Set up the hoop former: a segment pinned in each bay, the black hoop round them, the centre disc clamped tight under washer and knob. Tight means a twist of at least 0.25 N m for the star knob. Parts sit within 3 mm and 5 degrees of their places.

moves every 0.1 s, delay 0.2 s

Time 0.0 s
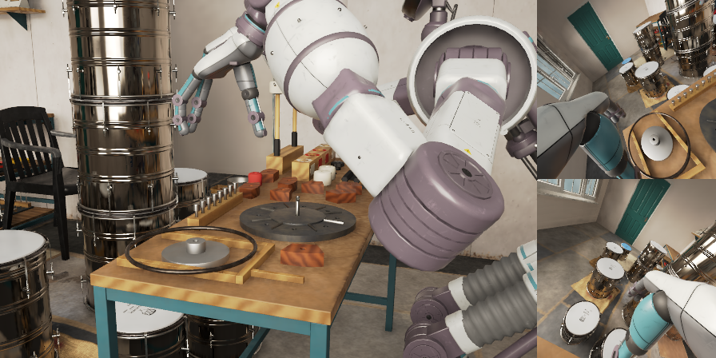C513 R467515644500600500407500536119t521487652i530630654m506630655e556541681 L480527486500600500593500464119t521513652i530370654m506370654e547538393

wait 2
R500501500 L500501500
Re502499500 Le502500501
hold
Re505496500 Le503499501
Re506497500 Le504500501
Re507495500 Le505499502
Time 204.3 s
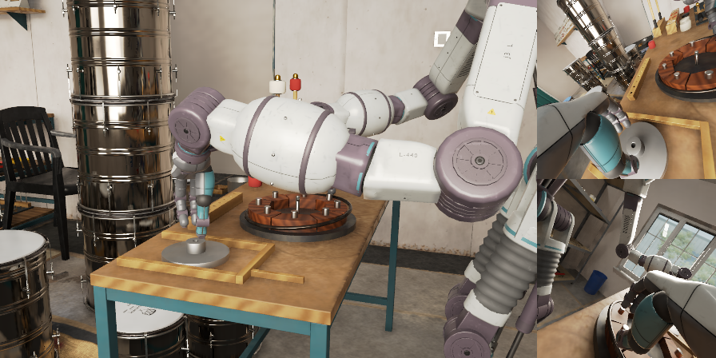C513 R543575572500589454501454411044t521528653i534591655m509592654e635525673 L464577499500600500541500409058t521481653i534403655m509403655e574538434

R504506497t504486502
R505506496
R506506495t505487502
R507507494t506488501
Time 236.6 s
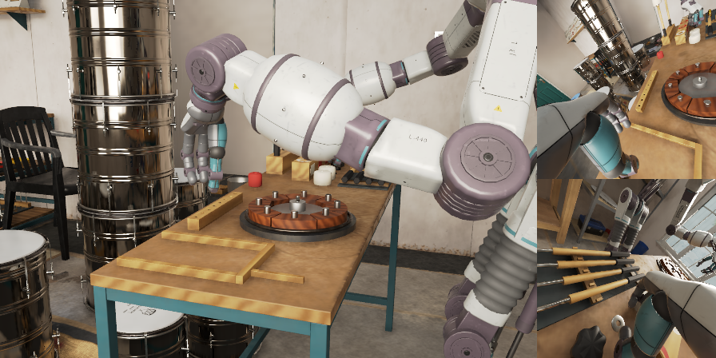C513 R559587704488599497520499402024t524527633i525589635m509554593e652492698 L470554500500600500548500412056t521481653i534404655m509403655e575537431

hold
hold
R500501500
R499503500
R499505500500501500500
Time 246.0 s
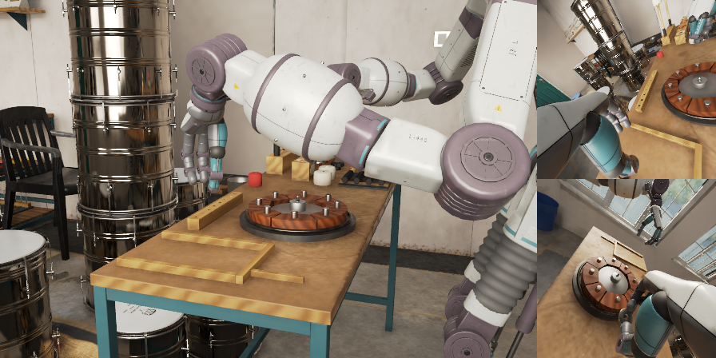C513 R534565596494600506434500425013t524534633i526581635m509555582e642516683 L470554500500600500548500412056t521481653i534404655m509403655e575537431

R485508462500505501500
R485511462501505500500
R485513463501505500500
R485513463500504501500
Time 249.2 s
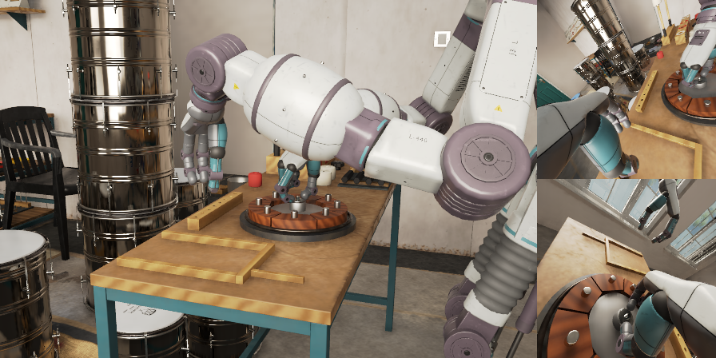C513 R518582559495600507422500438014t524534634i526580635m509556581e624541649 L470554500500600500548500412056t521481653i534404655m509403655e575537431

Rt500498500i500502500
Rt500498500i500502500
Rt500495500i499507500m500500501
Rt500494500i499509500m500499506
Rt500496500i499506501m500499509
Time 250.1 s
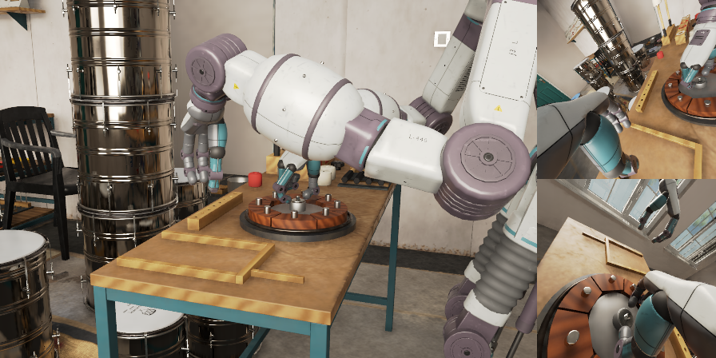C513 R518582559495600507422500438025t524527633i525590635m509554589e624541649 L470554500500600500548500412056t521481653i534404655m509403655e575537431

R500499500
R500496500
R500493500
R500488500e494496505
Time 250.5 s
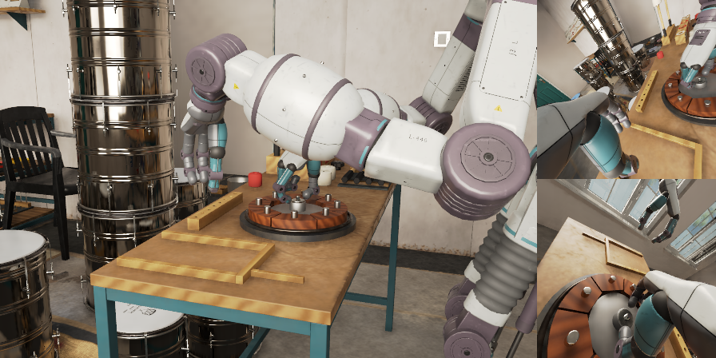C513 R518581558495600507422500438025t524527634i525590635m509554593e624541649 L470554500500600500548500412056t521481653i534404655m509403655e575537431

R500485500e493495505
R500488500e495497503
Re498499500
hold
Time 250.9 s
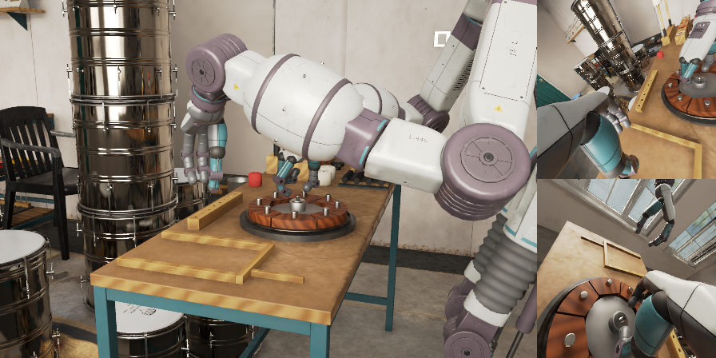C513 R518576558495600507422500438025t524527634i525590635m509554593e622540650 L470554500500600500548500412056t521481653i534404655m509403655e575537431

hold
R501494505t500499500i500501500
R504487509500499500500
R506478516499499499500t500497500i499503500
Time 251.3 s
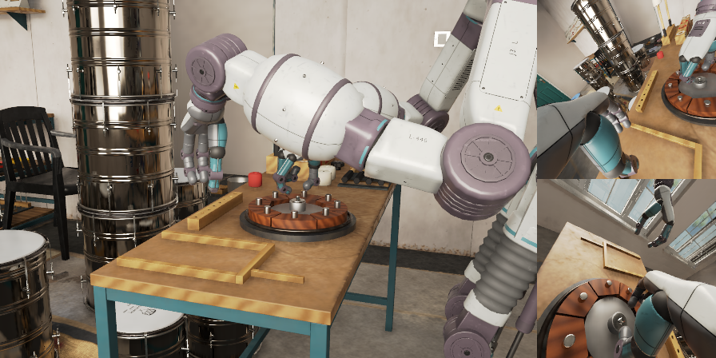C513 R519576558495600507422500438025t524527634i525590635m509554593e621540650 L470554500500600500548500412056t521481653i534404655m509403655e575537431

R509474521498498499500t500499500i499501500
R513478533t500496503i499504503
R517485542499498499500t499499501i500501500
R518491549499498498500t497496506i499504505
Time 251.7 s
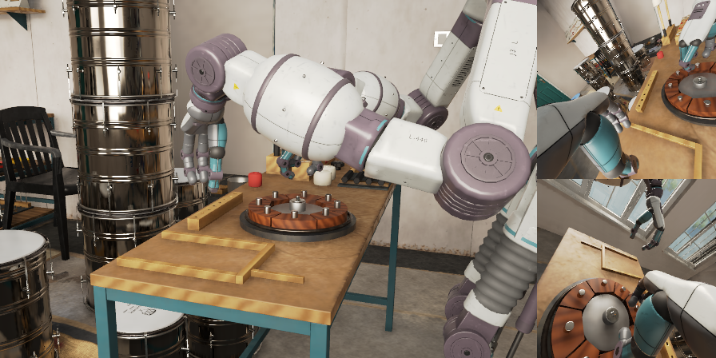C513 R521566566495600505423499436028t524525634i524592636m509554593e623536657 L470554500500600500548500412056t521481653i534404655m509403655e575537431

R517493550499498498500t499498503i499502503
R516495550499498498500t497495508i498504508
R515495550499498499500t499498504i500500501
R514495551499498499500t498497506i499503506
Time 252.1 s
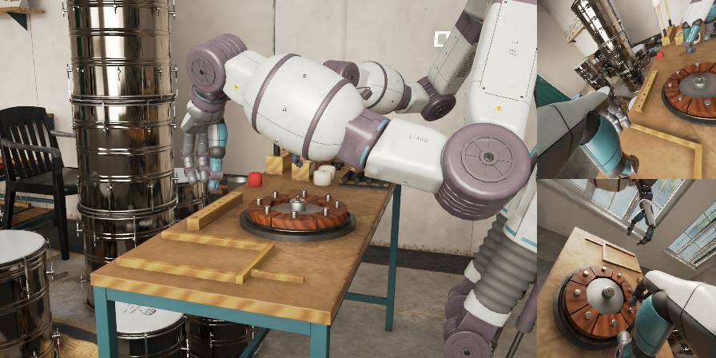C513 R529563585496600504425500434034t522521639i523596640m509554593e634526672 L470554500500600500548500412056t521481653i534404655m509403655e575537431

R514496551499498499500t500499503i500501501
R514497551t500497505i498504507
R514499551499499499500t501498503i499501501
R513499551499498499500t501497505i499504507
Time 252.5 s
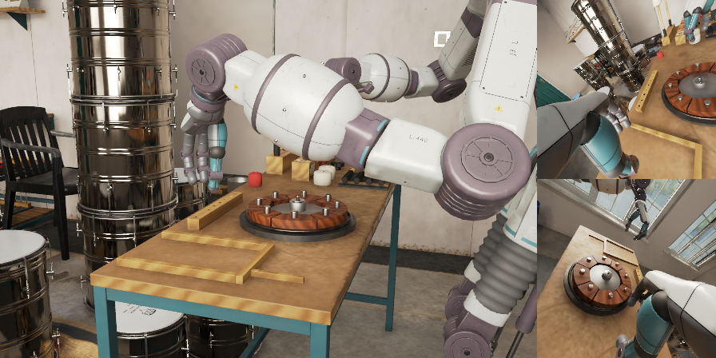C513 R535560606497600503427499432039t521517645i522599646m509554593e647513685 L470554500500600500548500412056t521481653i534404655m509403655e575537431

R513498550t501499502i500501501
R514498551500498499500t500498503i500504505
R514498551t498498502i500500501
R514499551500498499500t499496503i500504503
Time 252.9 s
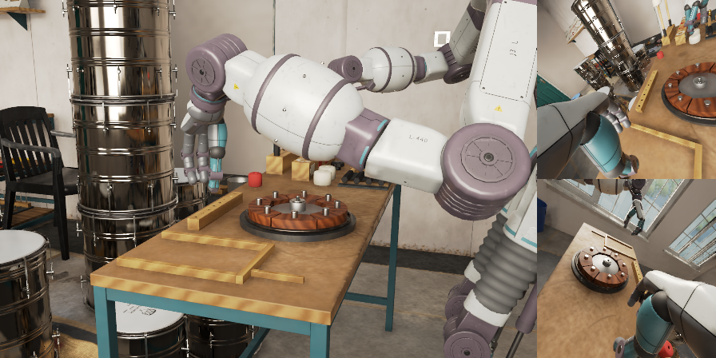C513 R541560627497600502428499430043t522514650i521602651m509554593e659498695 L470554500500600500548500412056t521481653i534404655m509403655e575537431

R514500551t500499501i500499501
R514500551499498499500t503496501i500503501
R514500551499498499500t501499501i500500501
R513500550500498499500t500496501i500504501
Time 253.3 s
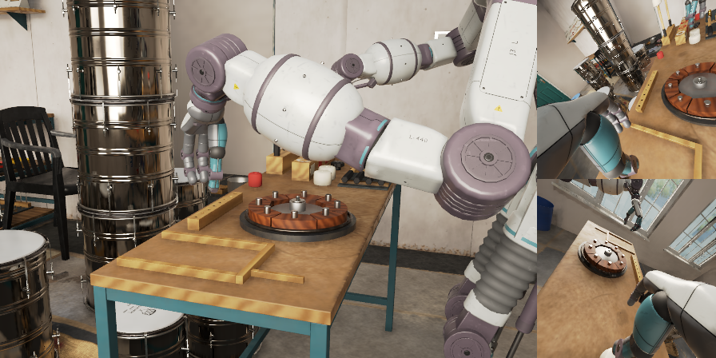C513 R547559648498600502430500429048t521511653i521605654m509554593e668484700 L470554500500600500548500412056t521481653i534404655m509403655e575537431

R514502549500498499500t499501500i500499500
R513503549500498499500t499498500i500502500
R514505550500498499500t500497500i500503500
R514507551500498499500t500492500i500508500
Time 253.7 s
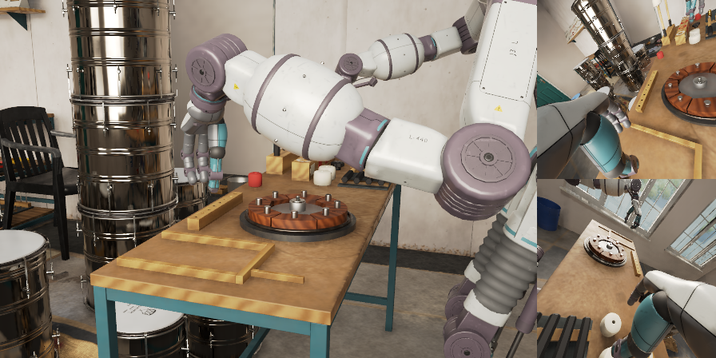C513 R553559669498600501432499426051t521509653i521607655m509554593e674474703 L470554500500600500548500412056t521481653i534404655m509403655e575537431

R513509551500498499500t500498500i500502500
R513511549500497499500t500497500i500503500
R512512549t500497500i500503500e498501500
R513513549501498499500t500493500i500507500e496503500
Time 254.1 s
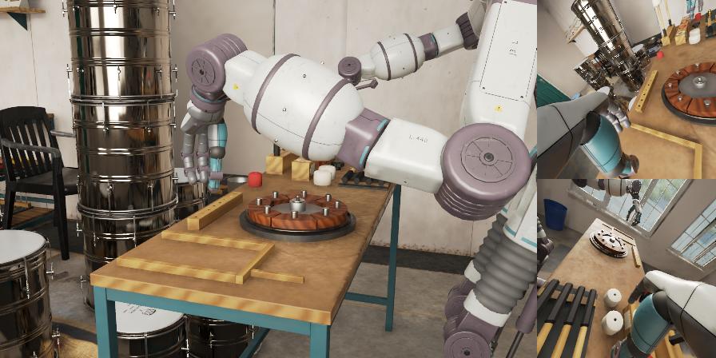C513 R558563690499600500435499424059t521504654i521612655m509554593e677470703 L470554500500600500548500412056t521481653i534404655m509403655e575537431

R513513548501497499500t500497500i500502500e495507499
R511513543t500496500i500504500e493511499
R508512537500498499500t500497500i500503500
R506510528t500493500i500507500
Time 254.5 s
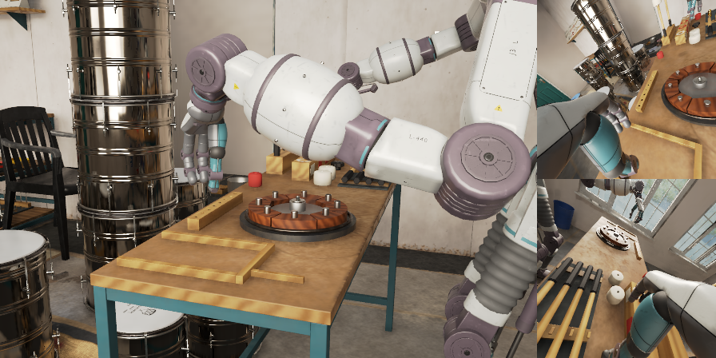C513 R564568710499600500438499422066t521499654i521617655m509554593e676472703 L470554500500600500548500412056t521481653i534404655m509403655e575537431

R504506519501499500500t501492499i501508499
R503503510t501491498i501508498
hold
hold
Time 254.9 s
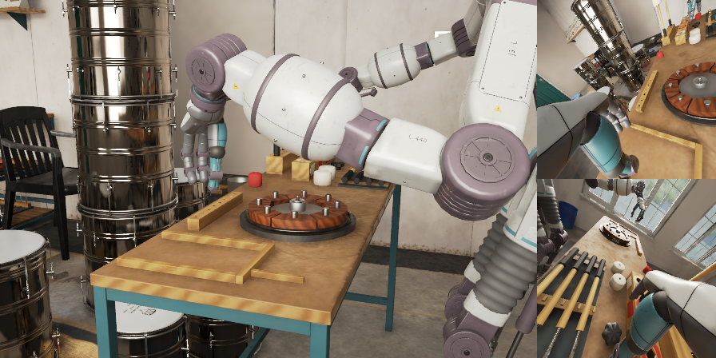C513 R566571720499600499439499421079t521491653i521626654m509554593e673477702 L470554500500600500548500412056t521481653i534404655m509403655e575537431

hold
hold
hold
Ri503504499m499501511
Ri507504499m498509535
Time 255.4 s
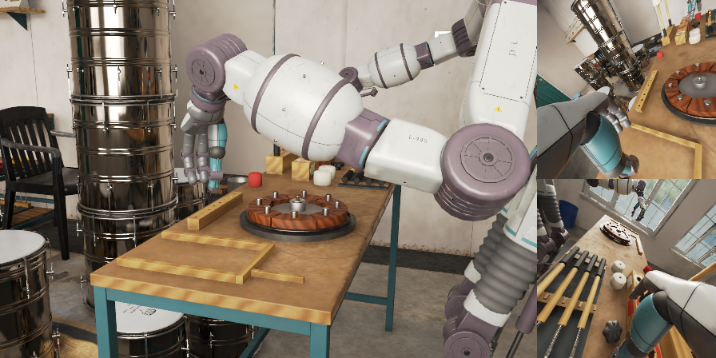C513 R566571721500600500439500421083t522486652i522626654m509554593e673477702 L470554500500600500548500412056t521481653i534404655m509403655e575537431

Ri508504499m499542556
Ri508503499m501566547
Ri506504499m502560525
Rm502538505
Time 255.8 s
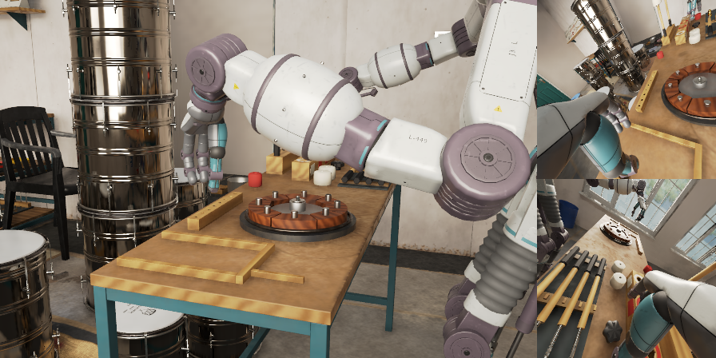C513 R566571721500600500439500421088t522486652i528626655m507564630e673477702 L470554500500600500548500412056t521481653i534404655m509403655e575537431

Rm501517500
hold
Ri500503499
hold
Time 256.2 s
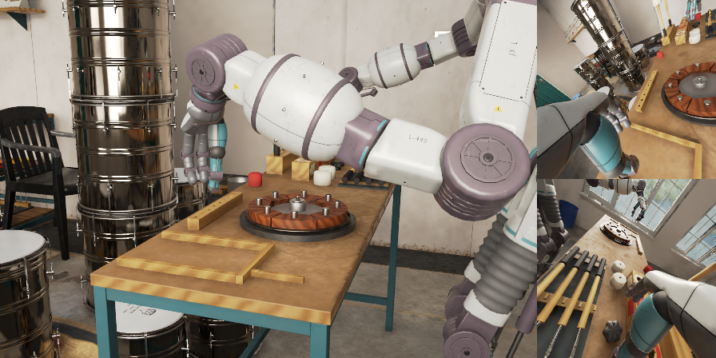C513 R566571721500600500439500421119t522486652i534627655m509627655e673477702 L470554500500600500548500412056t521481653i534404655m509403655e575537431

hold
hold
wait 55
R500501501t500503501i500497500m500497500
R500503502t500507501m500498500
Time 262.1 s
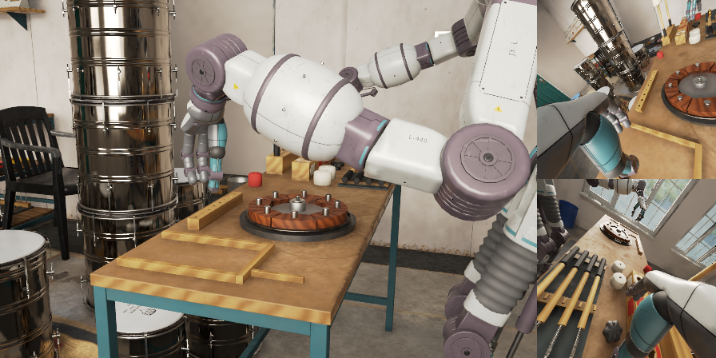C513 R566571721500600500439500421119t522486652i534629654m509630654e673477702 L470554500500600500548500412056t521481653i534404655m509403655e575537431

R500505502t500510501i500496500m500495500
R501507502t500509501i500498499m500493500
R501508502t499509500i501497498m500490500
R501510502t499507500i500495498m500490500
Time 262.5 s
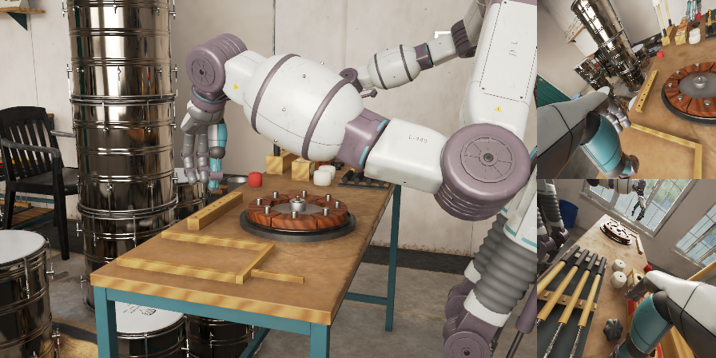C513 R567573721500600500439500421108t522494653i533620656m509626654e673477702 L470554500500600500548500412056t521481653i534404655m509403655e575537431

R500510501t500508500i500494499m500489500
R500510501t500509500i500492500m500489500
R500510501t500510500i500490500m500489500
R501510501t500511500i500489500m500489500
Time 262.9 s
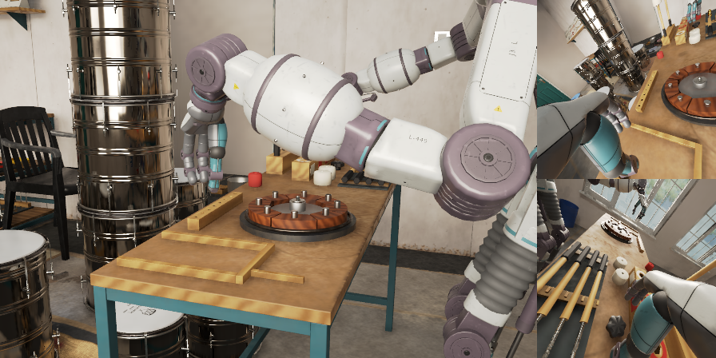C513 R567577722500600500439500421090t521504653i533615655m509613654e672480701 L470554500500600500548500412056t521481653i534404655m509403655e575537431

R501511500t500504500i500489500m500495500
R500510500t500503500i500495500m500495500
R499510500t500503500i500495500m500495500
R500510501i500496500
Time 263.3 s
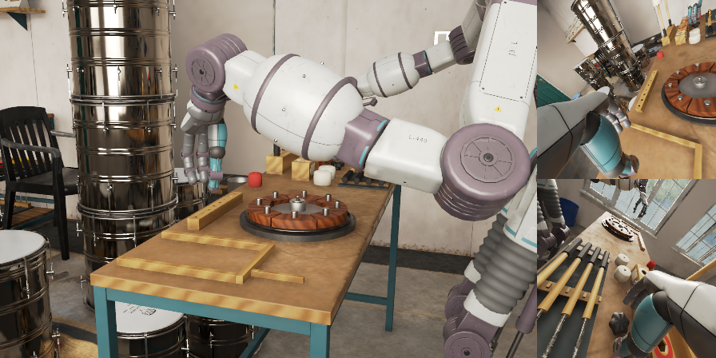C513 R567581722500600500439500421067t521514653i533601655m509602654e671483700 L470554500500600500548500412056t521481653i534404655m509403655e575537431

R500511500t500504500
R500511500
R499509500t501511499i500495499m500495499
R500507500t500501500i501500500m500499500
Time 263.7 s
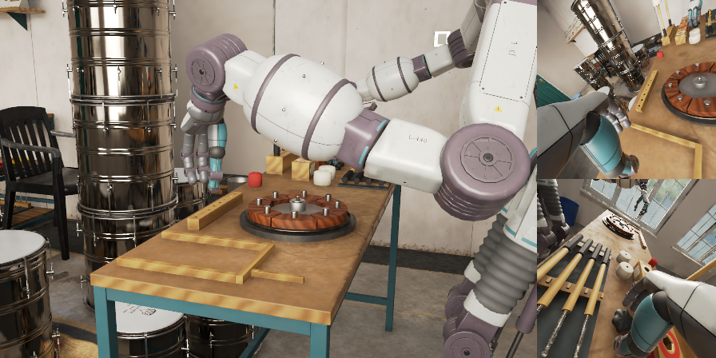C513 R567585722500600500439500421059t521517653i533597655m509597654e670486700 L470554500500600500548500412056t521481653i534404655m509403655e575537431

R500506500i500501500m500501500
R500504500
R500502500
hold
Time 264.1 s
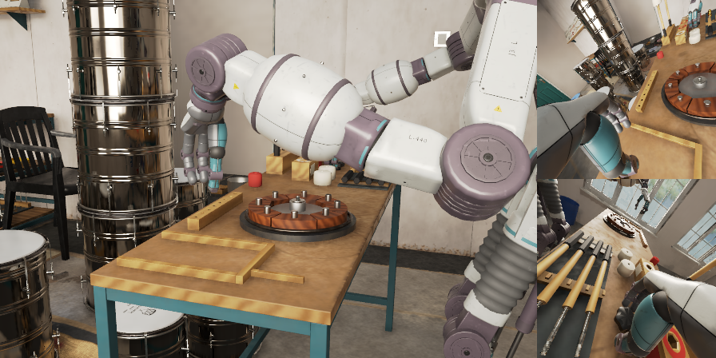C513 R567588722500600500439500421056t522520653i534596654m509596654e669488699 L470554500500600500548500412056t521481653i534404655m509403655e575537431

hold
R500500499t500501500
R500500498t500506500i500497500m500498500
Rt500501500i500499500m500499500
Rt500503500i500496500m500496500
Rt500509499i500496500m500496500
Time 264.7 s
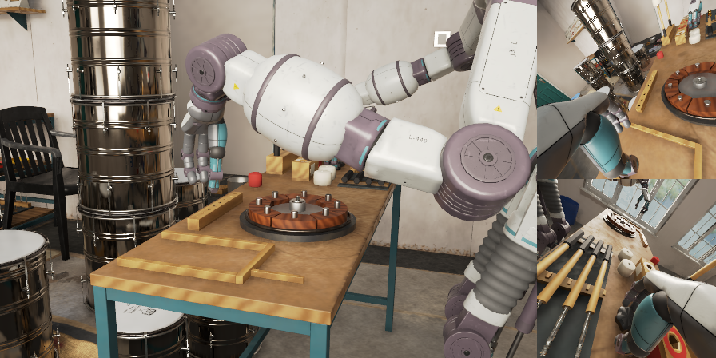C513 R567589722500600500439500421056t521520653i533596654m509597654e669488699 L470554500500600500548500412056t521481653i534404655m509403655e575537431

Rt501521496i499490498m500491498
Rt500500501i500499500m500499500
Rt500504500i500496500m500497500
Rt502516496i499490498m500492498
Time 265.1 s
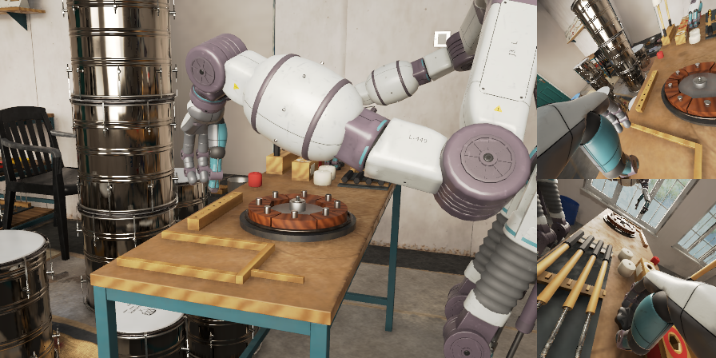C513 R567589722500600500439500421041t522530652i533591654m509591654e669488699 L470554500500600500548500412056t521481653i534404655m509403655e575537431

Rt503531491i499484497m499485496
Rt503529491i499484497
Rt503531490i498482496m500484495
Ri498482496m500484495
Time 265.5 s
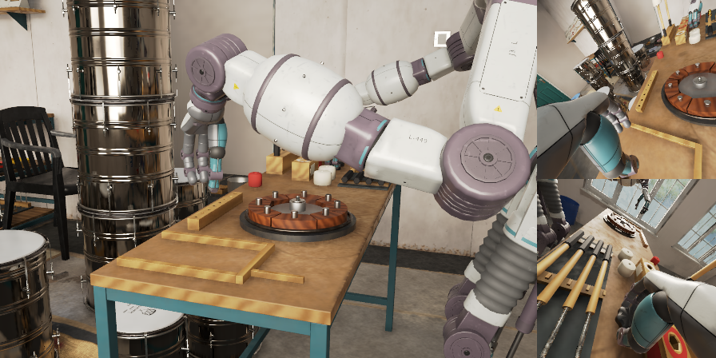C513 R567589722500600500439500421038t522531652i533589654m509589653e669488699 L470554500500600500548500412056t521481653i534404655m509403655e575537431

hold
hold
R500494499
R501486499e504487504
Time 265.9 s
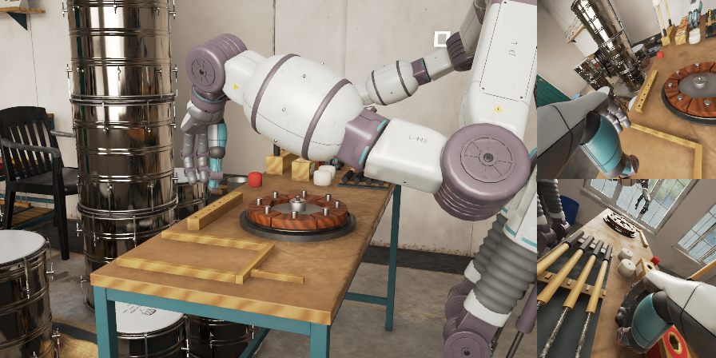C513 R567589722500600500439500421037t522531653i534588654m509588654e669488699 L470554500500600500548500412056t521481653i534404655m509403655e575537431

R501476499e507480506
R501469496
R500467486500498500500
R497466477500495500500
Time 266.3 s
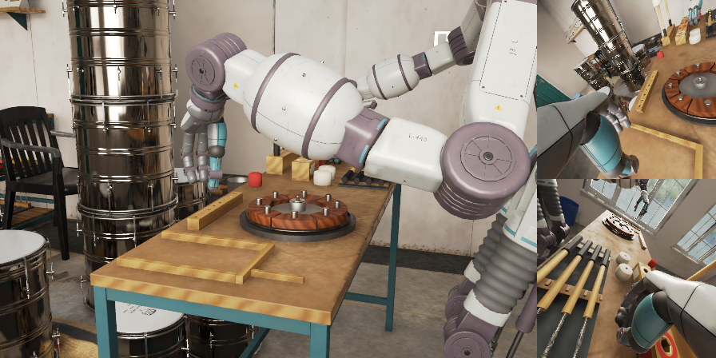C513 R567581722500600500439500421037t522531653i534588654m509588654e670483700 L470554500500600500548500412056t521481653i534404655m509403655e575537431

R493470469499493500500
R491476464499491500500
R489481461499489500500
R489483460499488500500
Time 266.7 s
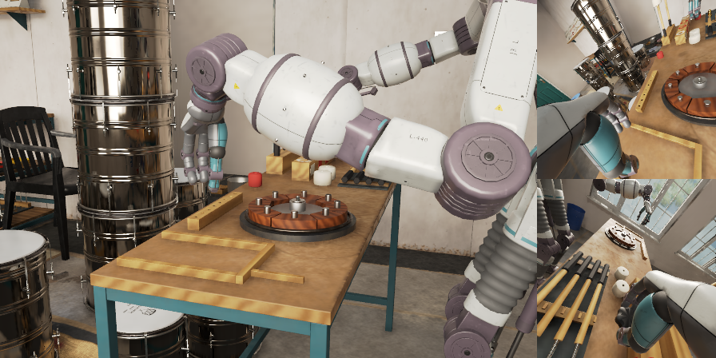C513 R566570713500600501444500417037t522531653i534588654m509588654e674475702 L470554500500600500548500412056t521481653i534404655m509403655e575537431

R489486458499488499500
R489488458499487499500
R488490458500487500500e486509500
R488492458500487500500
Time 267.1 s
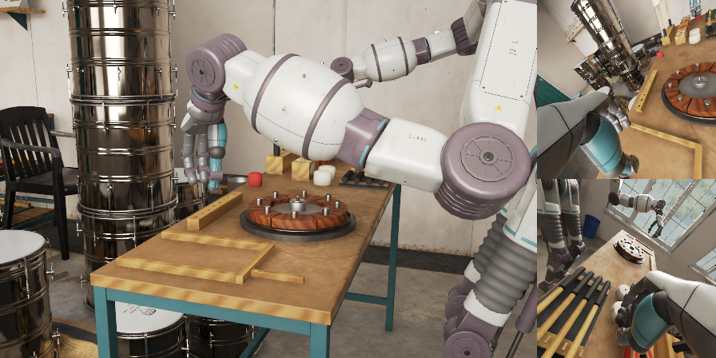C513 R561562694500600500460500408037t522531653i534588654m509588654e673476702 L470554500500600500548500412056t521481653i534404655m509403655e575537431

R488493458499487500500
R487495458499486500500
R487498457499485500500
R487499456500484500500
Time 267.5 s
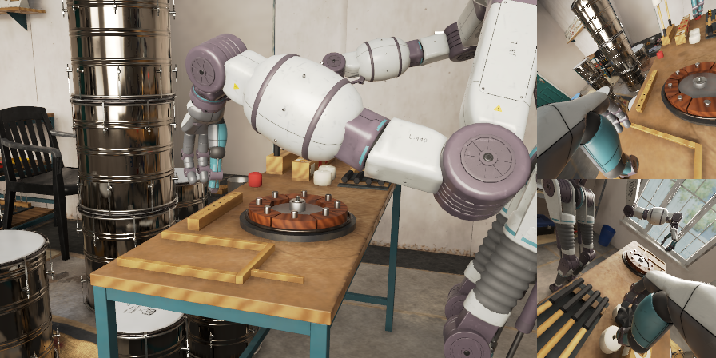C513 R556559677500600500478500402037t522531653i534588654m509588654e667480702 L470554500500600500548500412056t521481653i534404655m509403655e575537431

R488500456500484500500
R489500456500483499500
R489501456499482499500e466520491
R488501457500481500500
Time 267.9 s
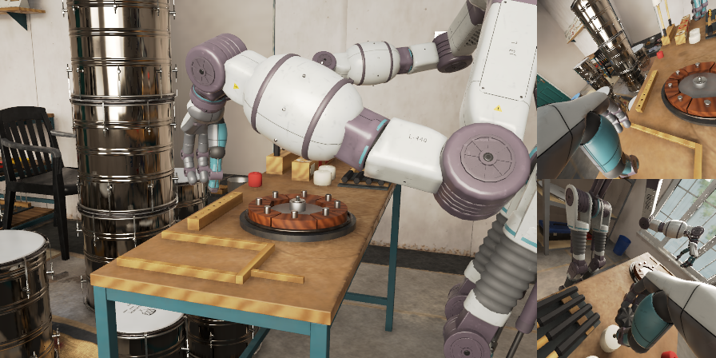C513 R551559659499600501501501400037t522531653i534588654m509588654e656490699 L470554500500600500548500412056t521481653i534404655m509403655e575537431

R488501458500481500500
R488501458500481500500
R488501458500481499500
R488502457500481499500
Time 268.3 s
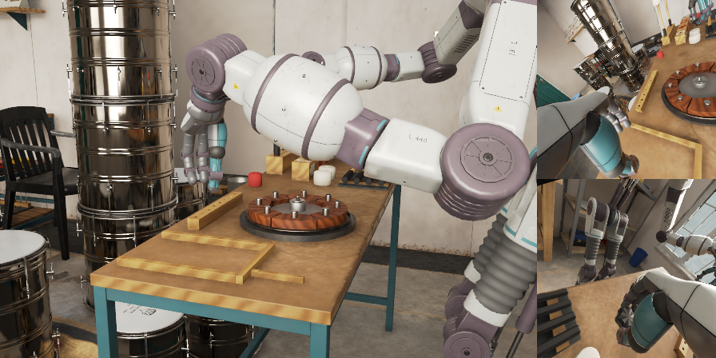C513 R546559641500600500528500404036t522531653i534588654m509588654e642498695 L470554500500600500548500412056t521481653i534404655m509403655e575537431

R488502457500481500500
R488503457500481500500
R488502457500482500500
R487502457500482500500
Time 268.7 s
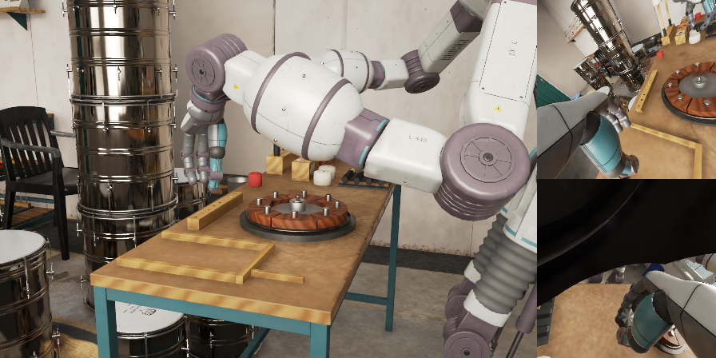C513 R541560624499600500553501415036t522531653i534588654m509588654e626506688 L470554500500600500548500412056t521481653i534404655m509403655e575537431

R486502456500482500500e456504477
R486502456500482499500e453494481
R486502457500483500500e453490481 L500500500
R486503458500484500500e454489480
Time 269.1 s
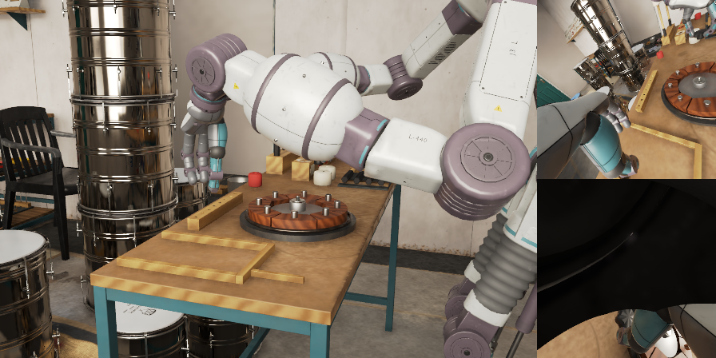C513 R535561606500600500574500432036t522531653i534588654m509588654e609510678 L470554500500600500548500412056t521481653i534404655m509403655e575537431

R486503458500485500500e455488478
R485502458500486500500e454485476
R485505457499487500500e459491471
R485507458499488500500e465499466
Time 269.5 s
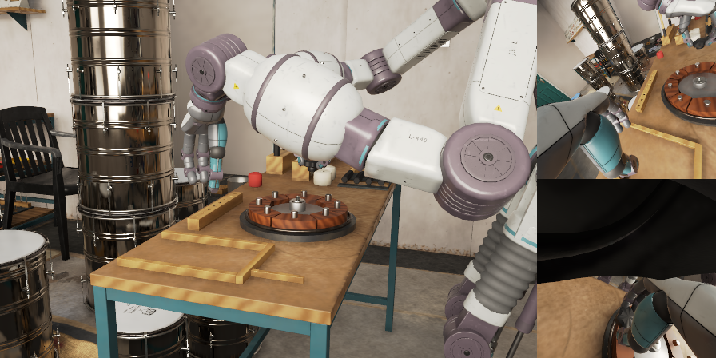C513 R530562588500600500587500451036t522531653i534588654m509588654e589506670 L470554500500600500548500412056t521481653i534404655m509403655e575537431

R486509458500489500500e467500464
R486510459500490501500e465491467
R487510463500491501500e469491469
R489508470500493501500e478497472
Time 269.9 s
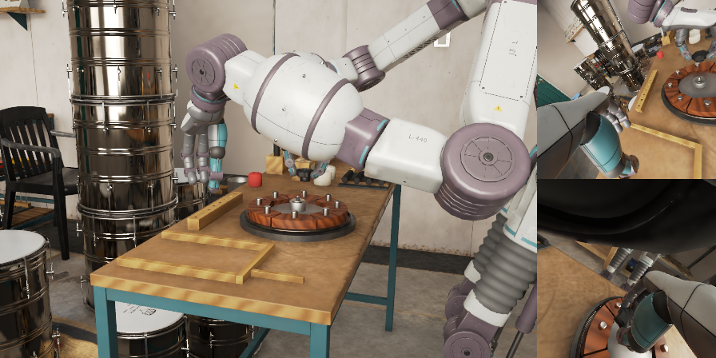C513 R523566571501600500594500467036t522531653i534588654m509588654e573504656 L470554500500600500548500412056t521481653i534404655m509403655e575537431

R492507478500495500500e486502477
R493504485499496500500e491501484
R496502492
hold
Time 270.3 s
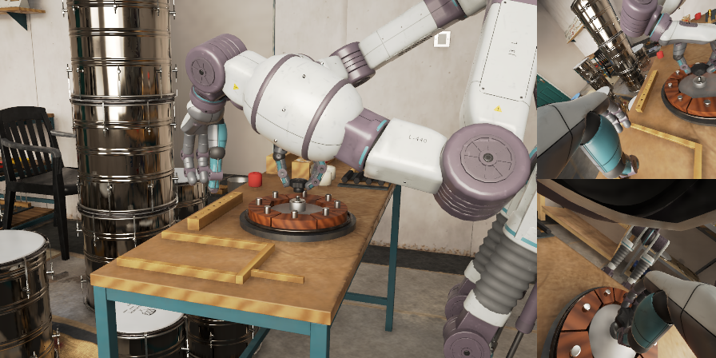C513 R519569559500600501597500476036t522531653i534588654m509588654e563502644 L470554500500600500548500412056t521481653i534404655m509403655e575537431

hold
hold
hold
R501501500
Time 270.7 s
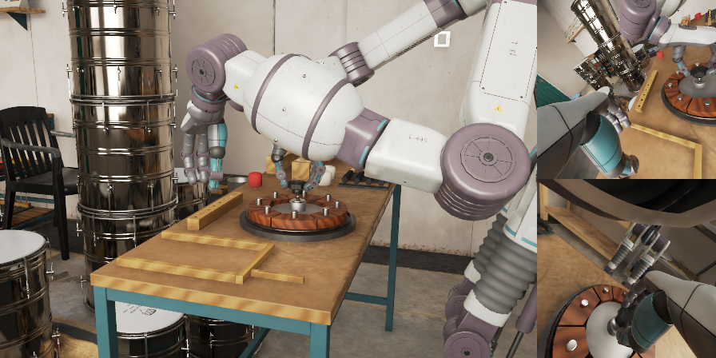C513 R518570558500600500597500477036t522531653i534588654m509588654e562502642 L470554500500600500548500412056t521481653i534404655m509403655e575537431

R501502500
R501503501
R500503501
R500503500
R500503500
